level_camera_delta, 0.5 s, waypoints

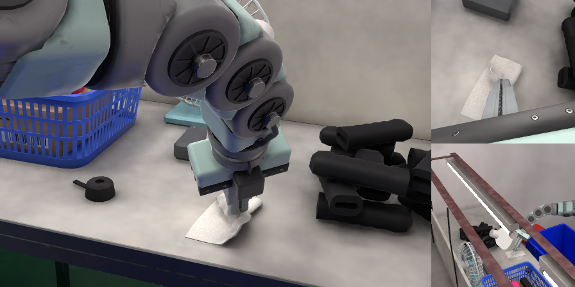R 50 321 553, 8 83 56, 94 -24 23, 2. Camera 355, 2 39 92, 100 -6 0

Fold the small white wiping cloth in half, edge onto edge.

R510507514495499520498
